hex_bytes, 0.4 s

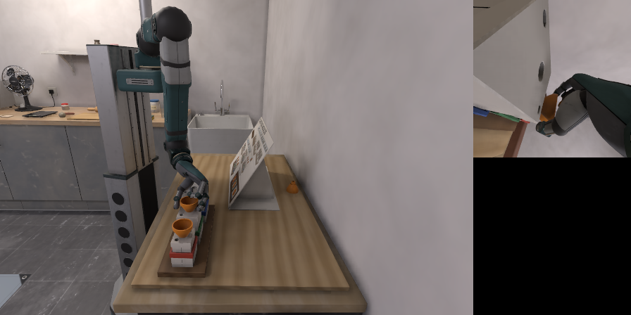R -130 388 616, -19 60 -78, 93 -15 -34, 39, tips 15 10 124, 15 85 125, 7 44 72. Base. Camera 528, 1 36 93, 100 -2 0

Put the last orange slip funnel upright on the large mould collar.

7EB8057EF80080080095F8008008008008008008007FE813800800800
